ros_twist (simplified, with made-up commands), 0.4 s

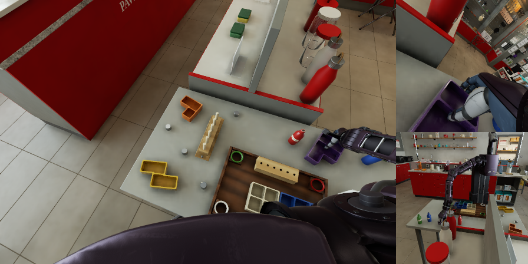R 353 -597 26, 0 1 -100, 63 -78 -1, 45, tips 14 12 107, 20 69 106, 2 69 106, -8 34 56, -18 33 50. Base. Camera 115 -14 700, 48 -7 -88, -15 -99 0

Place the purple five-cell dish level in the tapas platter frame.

twist: {linear: {x: -0.021, y: 0.088, z: 0.165}, angular: {x: 0.00, y: 0.00, z: 0.74}}
gripper: {position: 0.030}
thumb: {thumb_x: 0.000, thumb_y: 0.000, thumb_z: 0.000}
index: {index_x: 0.000, index_y: 0.000, index_z: 0.000}
middle: {middle_x: 0.000, middle_y: 0.000, middle_z: 0.000}
ring: {ring_x: 0.000, ring_y: 0.000, ring_z: 0.000}
little: {little_x: 0.000, little_y: 0.000, little_z: 0.000}
cmd_vel: {linear: {x: 0.000, y: 0.000}, angular: {z: 0.000}}
